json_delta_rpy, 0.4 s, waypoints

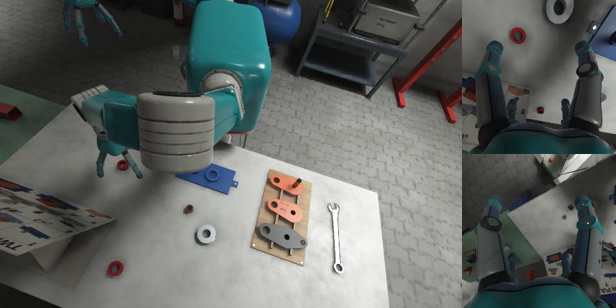R 418 29 326, 0 0 -100, 0 100 0, 126, tips 0 -73 123, 72 0 123, 0 72 123, -72 0 123. L 292 362 137, 0 0 -100, -69 -72 0, 126, tips 0 73 123, 73 0 123, 0 -73 123, -73 0 123. Base. Camera 54 704 703, -11 -56 -82, -99 1 13

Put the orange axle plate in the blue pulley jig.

{"right": {"position": {"x": -0.6, "y": 1.7, "z": -0.7}}, "left": {"position": {"x": -1.3, "y": 0.6, "z": -0.4}, "rotation": {"roll": 0.0, "pitch": 0.1, "yaw": 0.0}}, "base": {"forward": -7.8, "left": -10.7, "turn_left": 13.1}}
